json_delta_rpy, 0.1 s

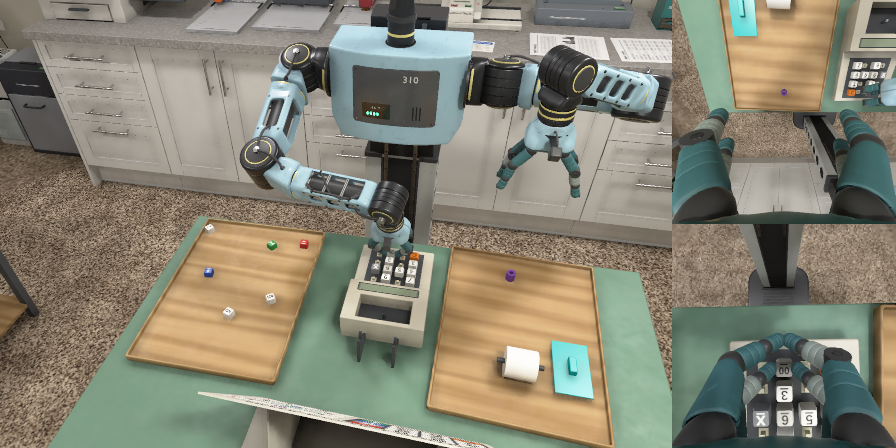R 327 40 54, -42 0 -91, 0 100 0, 0, tips 19 -6 130, 19 6 130, -19 15 130, -19 -16 131. L 357 314 300, 0 0 -100, 0 -100 0, 112, tips 19 66 131, 19 -66 131, -19 -66 131, -19 66 131. Base. Camera 1225 159 909, -73 -20 -66, -24 97 -4

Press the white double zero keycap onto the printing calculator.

{"right": {"position": {"x": 0.0, "y": -0.1, "z": 2.3}, "thumb": {"thumb_x": 0.0, "thumb_y": -0.7, "thumb_z": 1.0}, "index": {"index_x": 0.0, "index_y": 1.0, "index_z": 1.0}, "middle": {"middle_x": 0.0, "middle_y": 0.2, "middle_z": 1.0}, "ring": {"ring_x": 0.0, "ring_y": -1.1, "ring_z": 1.1}}}
